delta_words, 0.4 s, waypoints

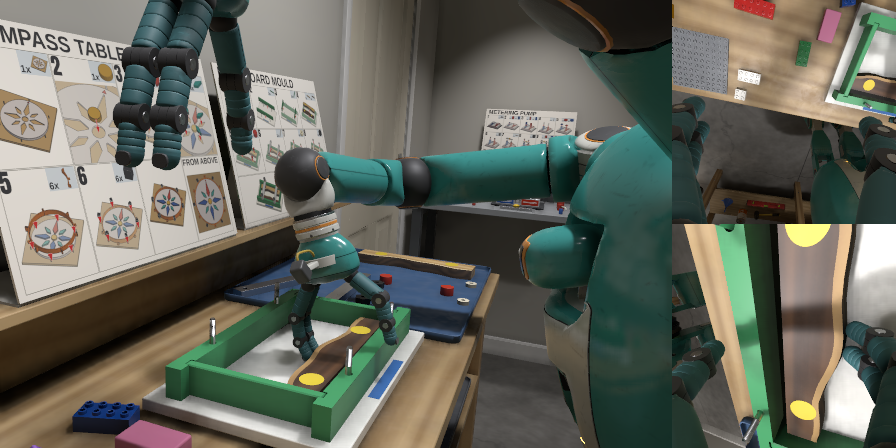R 31 296 699, 31 94 -13, -88 34 34, 104, tips 0 -61 145, 12 60 147, -12 60 147. L -93 19 393, 0 100 0, 20 0 98, 126, tips 0 75 145, 12 -74 147, -12 -74 147. Base. Camera 1218, 1 19 98, 100 -5 0

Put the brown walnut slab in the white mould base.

R right 16 up 1 near 6 tipaway 0 close 1t500500500i500500500m500499500 L right 0 B500500500
